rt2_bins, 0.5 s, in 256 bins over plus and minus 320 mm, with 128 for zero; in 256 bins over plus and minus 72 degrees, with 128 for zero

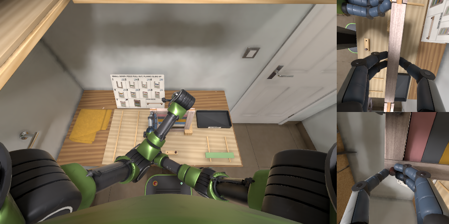R 486 94 322, 100 0 5, 5 -17 -98, 11, tips 0 -17 145, 12 11 146, -12 12 146. L 512 -25 328, 0 20 -98, 100 -1 0, 17, tips 0 18 144, 12 -16 146, -12 -16 146. Base. Head 0 60. Camera 99 0 1042, 49 0 -87, 0 -100 0

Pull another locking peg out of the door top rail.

0 128 128 128 128 128 128 255 128 135 125 128 122 126 128 122 126 128 128 128 128 128 128 252 128 128 128 128 129 128 128 129 128 128 128 128 128 128
